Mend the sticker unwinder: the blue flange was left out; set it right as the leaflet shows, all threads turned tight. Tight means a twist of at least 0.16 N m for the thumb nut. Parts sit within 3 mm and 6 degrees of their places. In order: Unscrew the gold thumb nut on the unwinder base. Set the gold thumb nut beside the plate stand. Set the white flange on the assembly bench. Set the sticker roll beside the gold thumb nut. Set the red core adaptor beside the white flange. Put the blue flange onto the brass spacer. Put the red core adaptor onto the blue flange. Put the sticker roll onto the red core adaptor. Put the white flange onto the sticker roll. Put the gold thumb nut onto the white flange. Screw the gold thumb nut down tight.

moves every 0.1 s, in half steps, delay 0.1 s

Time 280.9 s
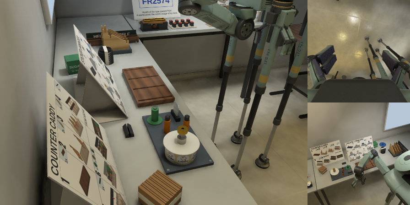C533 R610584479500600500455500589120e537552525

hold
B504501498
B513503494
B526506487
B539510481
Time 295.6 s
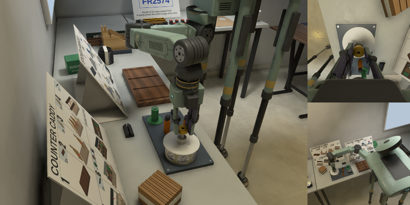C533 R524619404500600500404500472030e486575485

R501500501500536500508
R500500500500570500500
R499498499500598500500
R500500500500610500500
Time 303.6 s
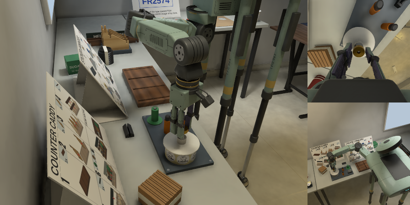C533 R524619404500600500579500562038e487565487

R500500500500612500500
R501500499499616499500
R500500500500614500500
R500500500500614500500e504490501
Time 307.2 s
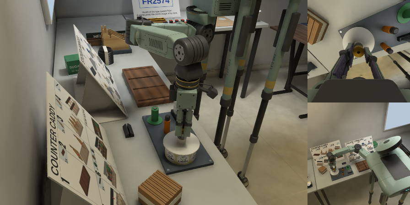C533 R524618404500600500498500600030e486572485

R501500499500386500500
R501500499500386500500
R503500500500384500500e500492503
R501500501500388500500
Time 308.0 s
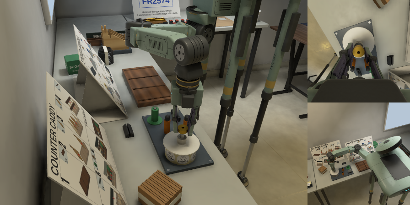C533 R524618404500600500400500493030e486574485

hold
hold
hold
R501500501500516500510
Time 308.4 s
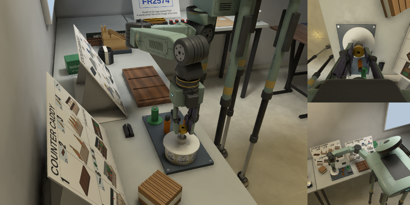C533 R524618404500600500404500472030e486574485

R501500501500536500508
R501498501500568500500
R500500500500598500500
R499500499500610500500
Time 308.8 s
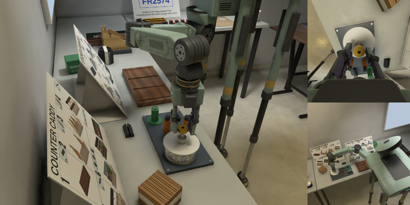C533 R524618404500600500400500498038e486574485

R499500499500614500500
R500500500500616500500
R499500501499616499500
R499500501499612499500
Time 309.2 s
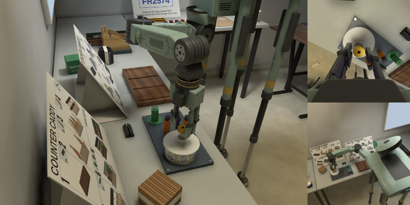C533 R524618404500600500431500572038e487571485

R500500500500612500500
R501500499500612500500
R501500499500614500500
R500498500500612500500
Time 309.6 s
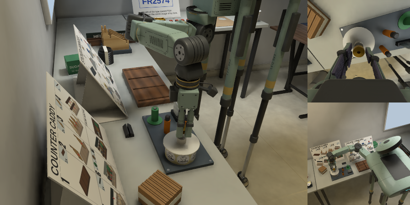C533 R524618404500600500507500600038e487568486

R501500501500614500500
R501500501499614499500
R500500500499612499500
R499500501500612500500
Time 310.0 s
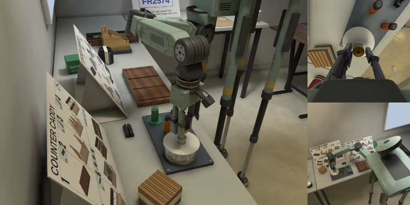C533 R524618404500600500579500561038e487564487

R499500499500614500500
R500500500500614500500
R500500500500614500500
R500498500500614500500e500498500
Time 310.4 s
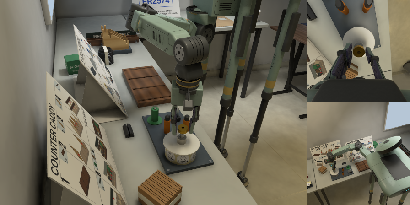C533 R524618404500600500599500484038e489560488

R500498500500612500500
R500500500500616500500
R500500500500614500500e499506499
R500500500500612500500
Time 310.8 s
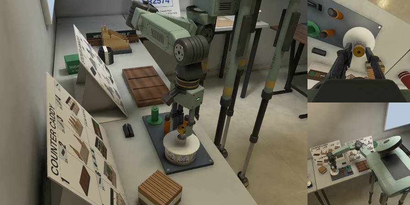C533 R524618404500600500554500416038e489558488

R499502499500612500500
R500500500500614500500e500498500
R501498501500610500500e496510499
R500502500500594500500
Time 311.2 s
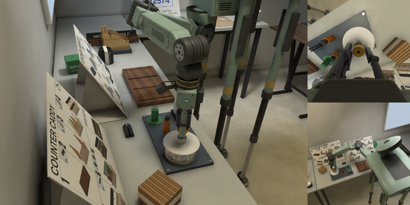C533 R524618404500600500475500403038e489558488

R500500500500568500482
hold
R500500500500494500500
R500500500500444500500
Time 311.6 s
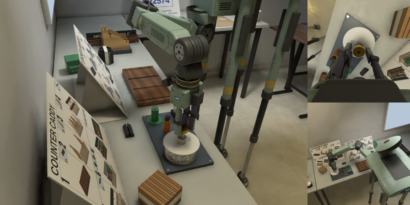C533 R524618404500600500431500427038e489558488

R500500500500406500500
R500500500500388500500
R500500500500386500500
R501500501500386500500
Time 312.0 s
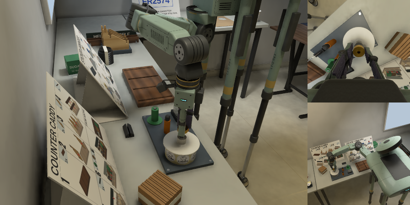C533 R524618404500600500481500402031e488561487

R501500501500384500500
R501500501500388500500
R501500501500388500500
R501500501500384500500
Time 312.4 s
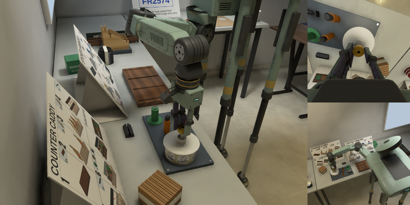C533 R524618404500600500560500420030e487565487

R501500501500386500500e496524496
R500500500500386500500
R499500501500386500500
R499500501500384500500
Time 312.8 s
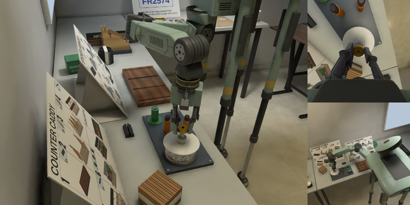C533 R524618404500600500600500490030e487569486

R499500501500386500500
R500500500500384500500
R500500500500386500500
R500500500500388500500
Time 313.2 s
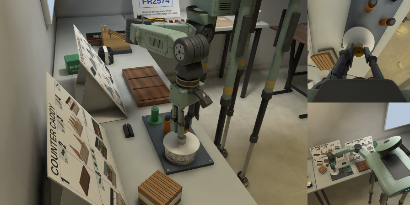C533 R524618404500600500573500568030e486571485

R500500500500386500500
R500500500500384500500
R499500499500386500500
R500500500500386500500e501498499
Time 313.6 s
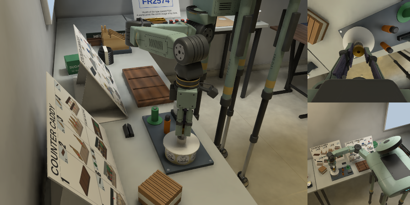C533 R524618404500600500499500600030e486573485

R500500500500386500500e501488501
R500500500500384500500
R500500500500386500500
R501500499500384500500
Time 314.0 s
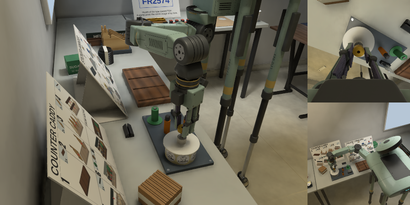C533 R524618404500600500426500567030e486573485

R501500499500388500500
R501500499500398500500
R501500499500418500500
R501496499500452500500
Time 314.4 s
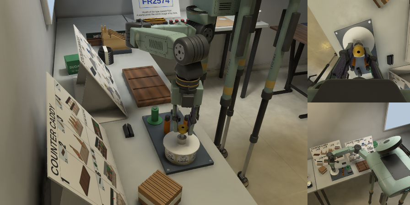C533 R524618404500600500400500494030e486574484

R501494499500482500500
R501492499
hold
hold
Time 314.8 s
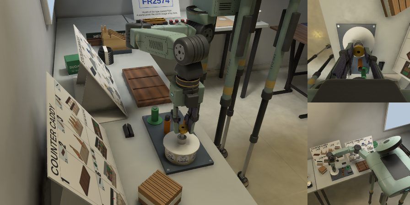C533 R523618404500600501404500472030e486575484

R501496499499516499510
R501500499499538499508
R501500501500570500500
R499502501500598500500
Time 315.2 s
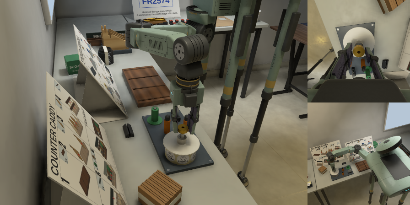C533 R524618404500600500401500490038e486575484

R500500500500612500500
R500500500500614500500
R500500500500612500500
R500500500500614500500
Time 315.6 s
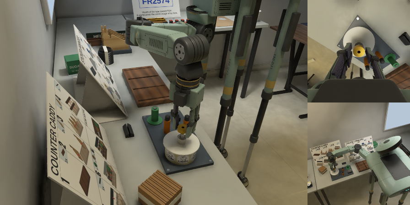C533 R524618404500600500424500565038e486572485

R500500500500614500500
R500500500500612500500e500494503
R500500500500600500500
R500500500500582500482
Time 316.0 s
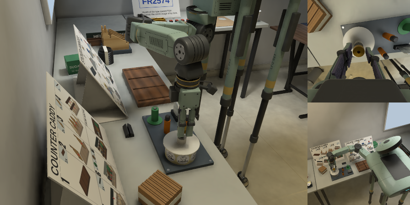C533 R524618404500600500495500600038e486570486

hold
R500500500500496500500
R500500500500450500500
R500500500500418500500
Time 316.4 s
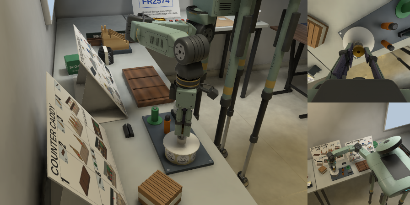C533 R524618404500600500514500599031e487569486

R500500500500404500500
R500500500500400500500
R500500500500402500500
R500500500500400500500
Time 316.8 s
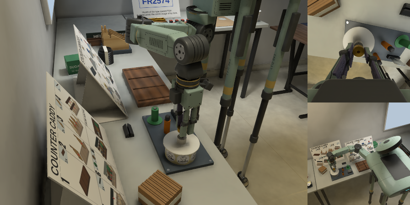C533 R524618404500600500447500585030e486571485

R500500500500400500500
R500500500500400500500
R500500500500402500500
R500500500500404500500
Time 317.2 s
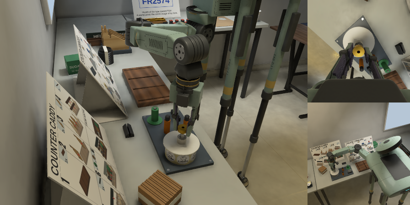C533 R524618404500600500404500528030e486573485

R500500500500418500500
R500498500500438500500
R500496500500464500500
R500494500
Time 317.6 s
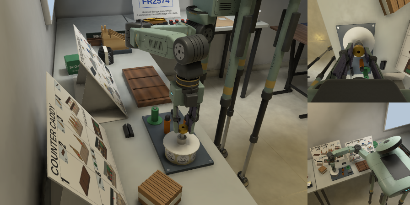C533 R524617404500600500403500475030e486575485

R500494500
hold
hold
hold
R500488500
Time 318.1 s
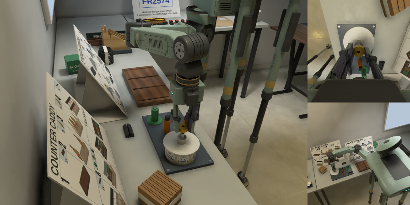C533 R524617404500600500404500473030e486574485

R499476501500502500500
R487468505500512500500
R472466510500526500500e494470516
R454474515500534500500e484464532
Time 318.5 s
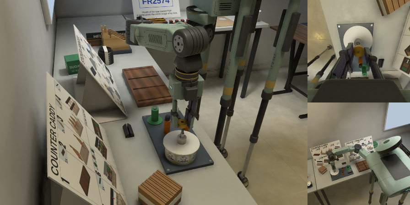C533 R522612405500600500402500478030e486572485

R441486519500538500500e479474535
R436496522500540500500
R433498522500540500500
R436500522500538500500
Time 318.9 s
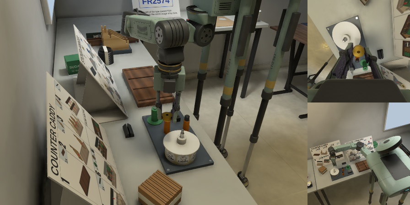C533 R510609409500600500400500506030e482567492

R436502522501540501500
R440510521501538501500
R441520519500538500500
R447534519500538500500
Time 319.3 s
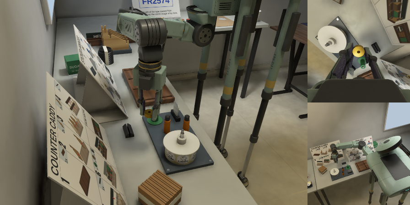C533 R496611414500600500406500535030e477567499

R455546516500540500500
R469556510500538500500
R480562506500538500500
R492564503500538500500
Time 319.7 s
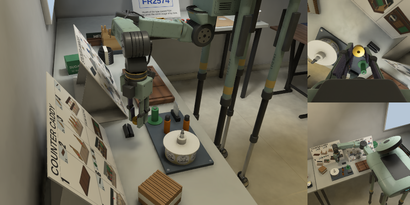C533 R488621417500600500420500560030e473571505

R496566502500536500500
R500570500500524500500
R500568500
R500552500
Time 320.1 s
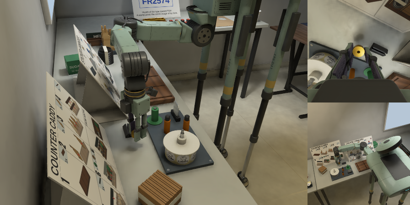C533 R487636417500600500435500576030e472577506

R500540500
R500526500
R501518501
R500510500
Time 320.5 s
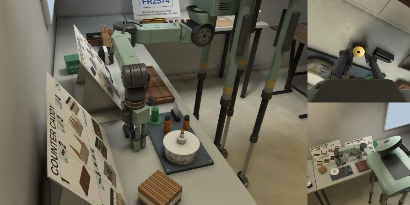C533 R487644417500600500434500576030e471582506

hold
hold
R500502500500500500514
hold
hold
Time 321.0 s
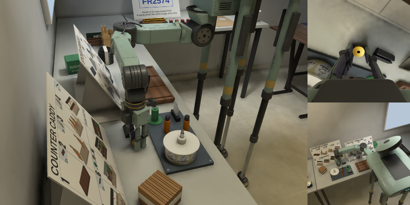C533 R487644417500600500434500576031e471582506

hold
hold
hold
R500490500
R500472500
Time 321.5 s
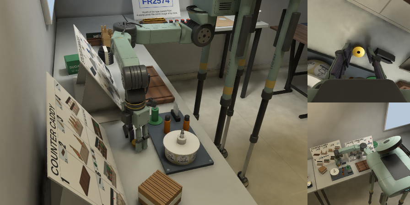C533 R487644417500600500434500575044e471582506

R500448500
R500428500
R504412498
R513402495500502500500
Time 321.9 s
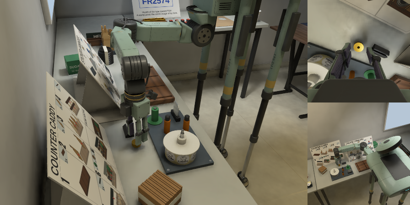C533 R487635417500600500434500575044e472578506

R531408490500504500500
R555422482
R577444473500504500500
R594470467
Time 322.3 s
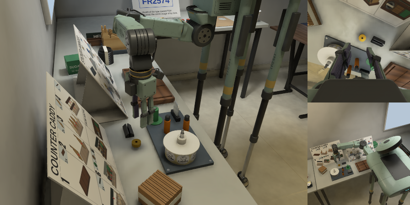C533 R493616415500600500436500577044e475568503

R599492466
R602502466500502500500
R587510471500504500500
R567522478
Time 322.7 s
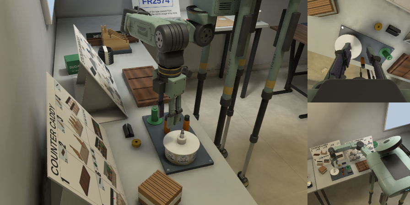C533 R514612408500600500437500578044e483565492

R542540484
R518560492
R503564500
R499554501
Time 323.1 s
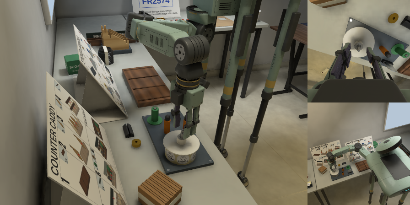C533 R524620404500600500438500579044e487568486

R500532500500502500474
R500516500
hold
hold
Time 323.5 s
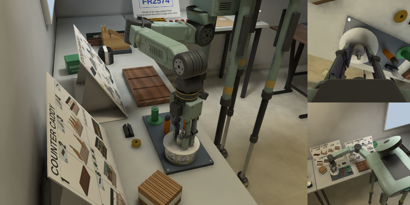C533 R524628404500600500439500579040e486572486

hold
hold
hold
hold
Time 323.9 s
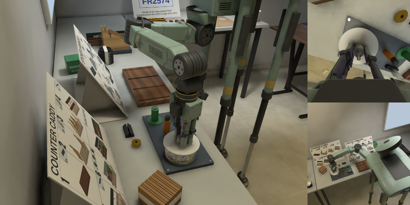C533 R524628404500600500439500579028e485572486

R500476500
R500450500
R500426500
R503418497
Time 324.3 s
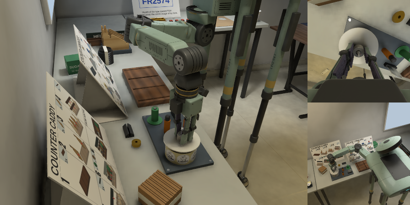C533 R524623404500600500439500579028e486570486

R515430484
R531454466
R549476444
R564492425
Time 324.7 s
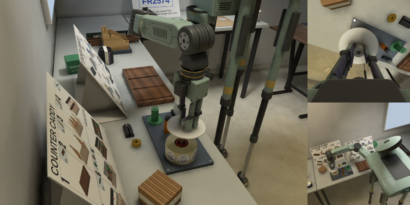C533 R527609401500600500439500579028e492563483

R569506419
R570520421
R561546431
R546574444
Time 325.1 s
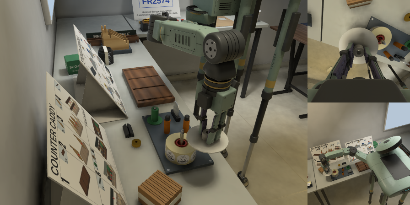C533 R540609385500600501439499579028e510565468

R526594466
R512604484
R504596496
R499580499499500499500
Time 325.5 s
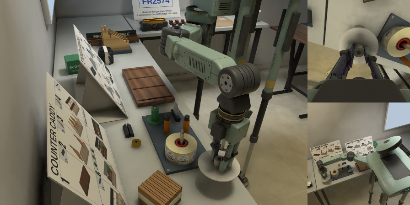C533 R547627377500600501439499579028e518574462

R499556501
R499542501
R500528500
R500518500
